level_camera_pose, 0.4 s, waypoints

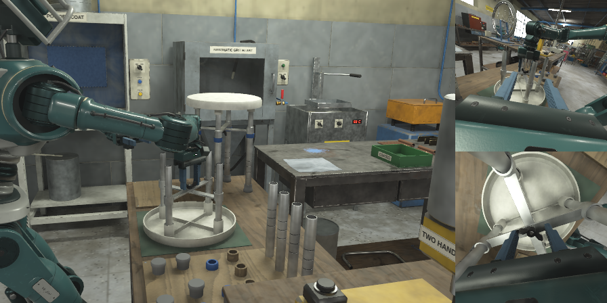R -117 453 1313, 0 100 0, -61 0 -79, 55. L -323 357 1513, 68 0 -73, -73 0 -68, 56. Base. Camera 607, 1 25 97, 100 -2 0
R471613578500600500439500421055 L419589628568500427427500432056 B500500500

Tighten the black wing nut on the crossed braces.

R471613578500600500520500402055 L419589628569500427427500431056
